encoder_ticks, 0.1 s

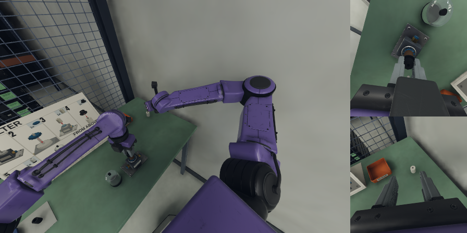R joints 132 64 46 120 -114 -65 -82, 600 -295 200, 80 -12 -59, -14 -99 0, 48. L joints 87 5 96 83 -55 -117 -120, 463 -75 113, 0 0 -100, 83 56 0, 21. Torso joints 772. Base. Camera 112 -54 612, 54 -47 -69, -66 -75 0
3550,2771,2573,3415,749,1307,1116,48,3036,2110,3138,2993,1426,721,685,21,772,0,0,2048

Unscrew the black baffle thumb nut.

3550,2771,2572,3415,749,1308,1116,48,3073,2112,3096,2992,1441,770,893,11,772,0,0,2048
